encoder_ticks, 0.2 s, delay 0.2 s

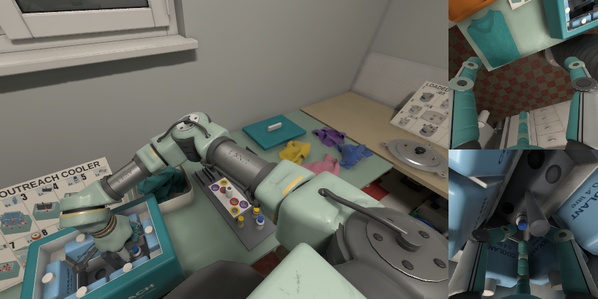R joints 83 5 -108 91 -128 92 -113, 458 25 135, 6 -9 -99, 99 -8 6, 27, tips 0 -22 146, 18 10 146, -19 11 147. L joints -14 133 16 86 -85 111 -118, 412 466 541, 0 0 -100, 0 -100 0, 142, tips 0 82 147, 71 -41 147, -71 -41 147. Torso joints 488. Base. Head -38 41. Camera 93 -49 732, 59 -47 -66, -62 -79 0
2996,2104,823,3086,588,3090,763,27,0,-22,146,18,10,146,-19,11,147,1892,3559,2235,3022,1082,3315,700,142,0,82,147,71,-41,147,-71,-41,147,488,0,0,2048,1614,2517

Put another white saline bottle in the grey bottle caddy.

3109,2128,874,3150,668,3159,744,30,0,-23,146,19,11,146,-20,12,146,1893,3561,2234,3019,1082,3318,697,142,0,82,147,71,-41,147,-71,-41,147,486,0,0,2048,1616,2517
